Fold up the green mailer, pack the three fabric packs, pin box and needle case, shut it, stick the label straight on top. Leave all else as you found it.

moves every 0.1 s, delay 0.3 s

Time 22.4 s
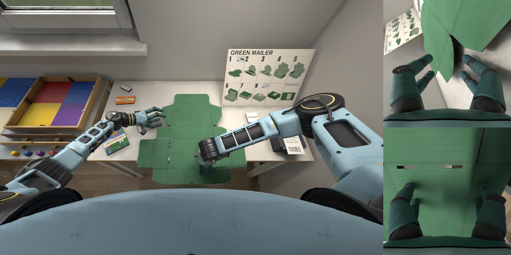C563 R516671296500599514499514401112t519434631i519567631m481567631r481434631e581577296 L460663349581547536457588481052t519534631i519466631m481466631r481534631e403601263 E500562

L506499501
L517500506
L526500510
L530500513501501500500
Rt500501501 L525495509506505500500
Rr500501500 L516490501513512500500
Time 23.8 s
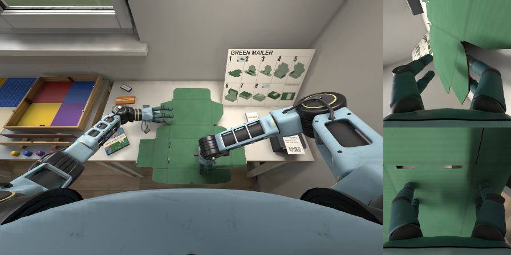C563 R516671296500600508499508400112t519433631i519566631m481566631r481433631e581576296 L471653347591536519459586530054t519536631i519466631m481466631r481535631e407602268 E500562

Rt500502500 L500485473525523508500t500490498i500513497m500513497r500486497
L499487472525523507500t500488498i500515497m500515497r500484497
Rr500502501 L499489469525523507500t500494499i500507498m500507498r500492498
L499491466525523507500t500494500i500505500m500505500r500495500
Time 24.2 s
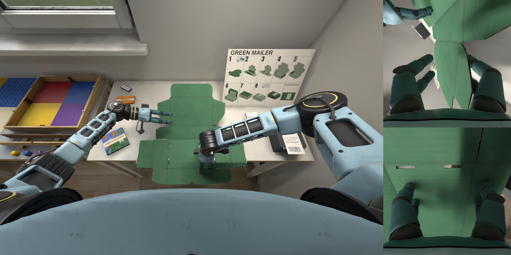C563 R516671297500600502499502400112t518433631i519566631m481566631r481433631e581576296 L471647339591541507465568565050t519536631i519470631m481470631r481533631e402599265 E500562

L498492464525524506500i500501501m500501501r500499501
Ri500498500m500497501r500501501 L497495463525524506500i500499501m500499501r500500501
L496498463524524505500i500498501m500498501
L496501465523524504500t500498500i500497501m500497501r500501501
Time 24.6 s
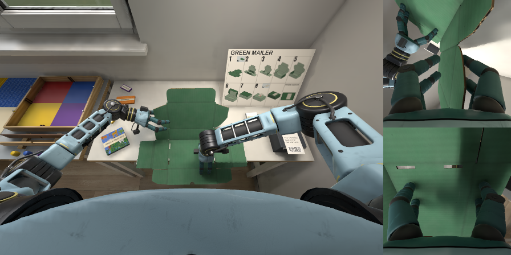C563 R516671297500600501500501400112t518434631i519566631m481567631r481434631e581576296 L470644328588548496481541589032t519528630i519481629m481481629r481524630e396596261 E500562

L497503472518520503500t500499500
R502503500i500498501 L498502483
Li500498500m500498500
Rm500497501 Lt500499500
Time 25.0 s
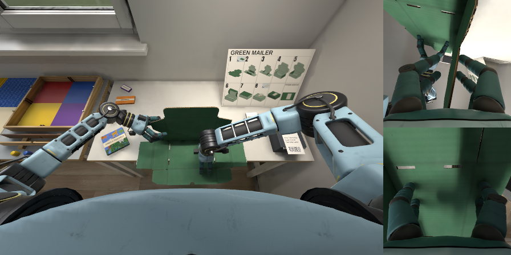C562 R516671297500600501500501400112t518434631i519566630m481567631r481434631e581576296 L468644316582556487507513599032t519527631i519479630m481479630r481525631e391593256 E500562

Rt501501501 L501500499
Lt500499500r500500499
L502500501499499500500
L503499511492492499500t500499500
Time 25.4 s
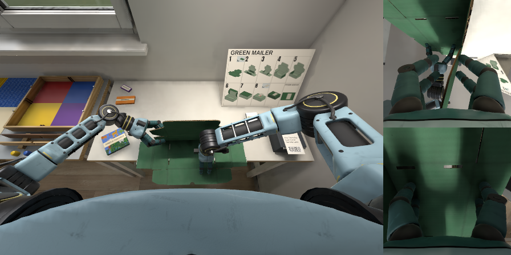C562 R516671297500600501500501400112t519434631i519566631m481567631r481434631e581576296 L468644313581557485513508599035t519528631i519477630m481477630r481526631e390592256 E500562

Ri500498502m500496501r500501500 L504497521485484497500
L504498528479478496500
L504499529477476495500
Ri500497501 L504503530476476495500t500504500i500492501m500492501r500506501
L504504532476476495500t500507500i500489501m500489501r500508501
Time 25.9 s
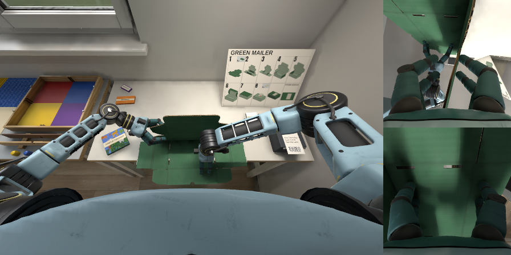C562 R516671297500600501500501400112t519434631i519566631m481566631r481434631e581576297 L469644318583554488503518598035t519528631i519477630m481477630r481526630e392594258 E500562

L503507532475476494500t500508500
Rm500498501 L501509532475476493500
L497512530475477493500i500498500m500498500
L494516527475477493500t500499500
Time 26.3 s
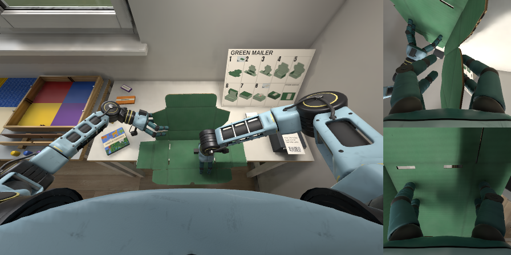C562 R516671297500600501500501400112t519434631i519566631m481565631r481434631e581576296 L470645328588547497479545586048t519534631i519469631m481469631r481531631e397597262 E500562

L489521520475480495500t500498500
Ri500497500 L485526511474484499500t500497500
L481526497475493505500
Rt500502500 L480524485476500511500
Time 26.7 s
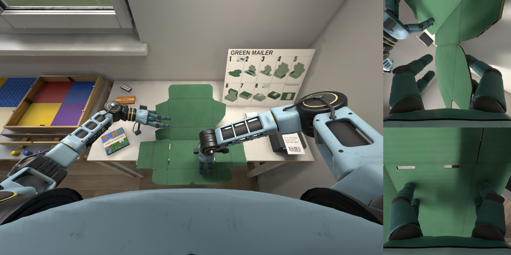C562 R516671297500600501500501400112t519434631i519566631m481566631r481434631e581576296 L469649339591540508464571561054t519536631i519466631m481466631r481533631e402599265 E500562

Ri500497501m500498502 L485517477479503514500
L493509473482501516500
L504499473486498520500
Rt500501501m500498501 L513492473489495525500
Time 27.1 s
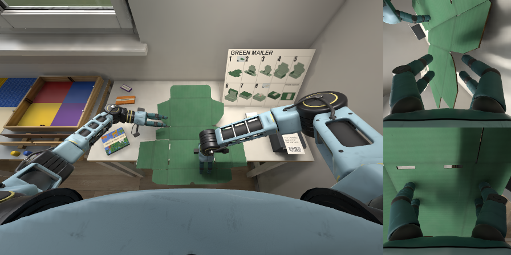C563 R516671297500600501500501400112t519434631i519566631m481566631r481434631e581576296 L462658337588547503455582535052t519534631i519466631m481466631r481533631e402598268 E500562

L518489475493494530500
L519491477495494532500e488482504
Ri500498501r500500501 L519494480498495533500
Rm500498500 L519498483499496533500
